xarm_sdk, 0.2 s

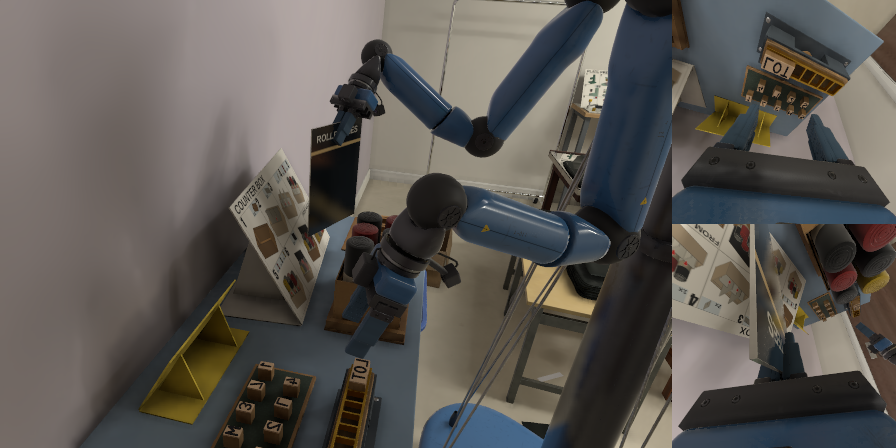R 562 -66 354, 23 60 -77, -93 36 0, 6. L 386 399 205, 37 13 -92, -31 95 0, 68. Camera 291 915 626, 23 -87 -44, -96 -28 6
right.set_servo_cartesian([561.8, -66.1, 354.3, -180.0, 39.7, -111.0])
right.set_gripper_position(58)
left.set_servo_cartesian([386.2, 399.0, 204.6, 179.8, 23.0, -161.7])
left.set_gripper_position(617)

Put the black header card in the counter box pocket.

right.set_servo_cartesian([543.1, -22.0, 363.0, -180.0, 39.7, -102.0])
right.set_gripper_position(3)
left.set_servo_cartesian([385.9, 399.3, 204.6, 179.9, 23.0, -161.7])
